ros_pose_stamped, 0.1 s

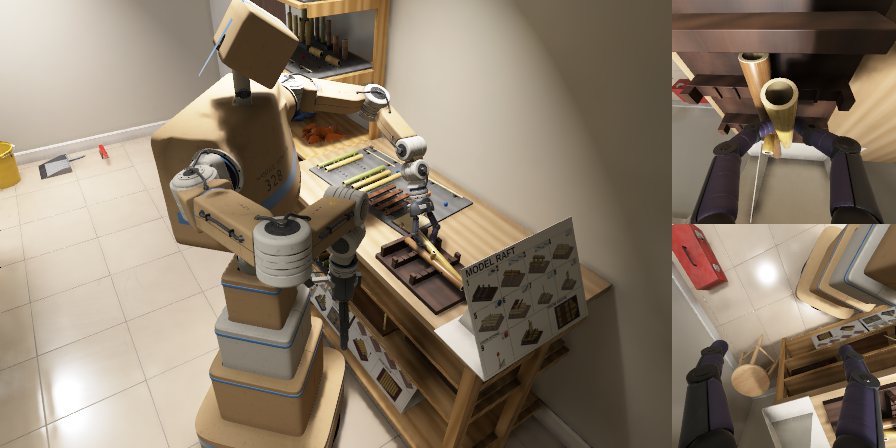R 316 -276 204, -4 -4 -100, -35 94 -3, 126, tips 0 -74 146, 0 74 147. L 501 204 79, 31 -42 -86, 70 71 -10, 18, tips 0 18 145, 0 -17 146. Base. Camera 464 -970 1010, -18 78 -60, 97 23 1
right_pose: {position: {x: 0.3163, y: -0.2757, z: 0.2039}, orientation: {x: 0.179, y: -0.984, z: 0.018, w: 0.022}}
right_gripper: {position: 0.1261}
right_thumb: {thumb_x: 0.0000, thumb_y: -0.0744, thumb_z: 0.1461}
right_index: {index_x: 0.0000, index_y: 0.0737, index_z: 0.1467}
left_pose: {position: {x: 0.5008, y: 0.2039, z: 0.0791}, orientation: {x: 0.351, y: 0.897, z: -0.143, w: 0.227}}
left_gripper: {position: 0.0181}
left_thumb: {thumb_x: 0.0000, thumb_y: 0.0178, thumb_z: 0.1454}
left_index: {index_x: 0.0000, index_y: -0.0170, index_z: 0.1463}
base: {forward: 0.0000, left: 0.0000, turn_left: 0.000}

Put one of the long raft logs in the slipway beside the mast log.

right_index: {index_x: 0.0000, index_y: 0.0736, index_z: 0.1468}
left_pose: {position: {x: 0.5006, y: 0.2042, z: 0.0790}, orientation: {x: 0.351, y: 0.897, z: -0.143, w: 0.227}}
left_gripper: {position: 0.0055}
left_thumb: {thumb_x: 0.0000, thumb_y: 0.0184, thumb_z: 0.1454}
left_index: {index_x: 0.0000, index_y: -0.0175, index_z: 0.1463}
